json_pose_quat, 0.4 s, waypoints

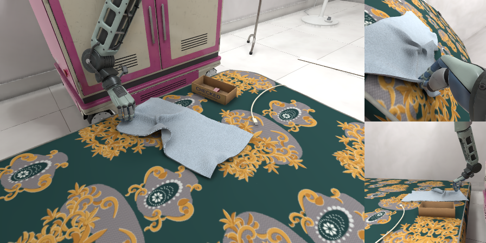R -252 -453 24, 1 -5 -100, 14 -99 6, 0, tips 9 31 105, 18 39 104, 3 44 107, -10 38 102, -23 39 92. Camera -455 -1074 507, 44 64 -64, 81 -59 -3
{"arm": {"position": [-0.252, -0.453, 0.024], "rotation": [0.028, 0.997, 0.071, 0.001], "gripper": 0.000, "thumb": [0.009, 0.031, 0.105], "index": [0.018, 0.039, 0.104], "middle": [0.003, 0.044, 0.107], "ring": [-0.010, 0.038, 0.102], "little": [-0.023, 0.039, 0.092]}}

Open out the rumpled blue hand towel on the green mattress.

{"arm": {"position": [-0.265, -0.456, 0.020], "rotation": [0.026, 0.993, 0.119, 0.003], "gripper": 0.001, "thumb": [0.015, 0.056, 0.094], "index": [0.016, 0.029, 0.100], "middle": [0.003, 0.035, 0.102], "little": [-0.024, 0.039, 0.092]}}
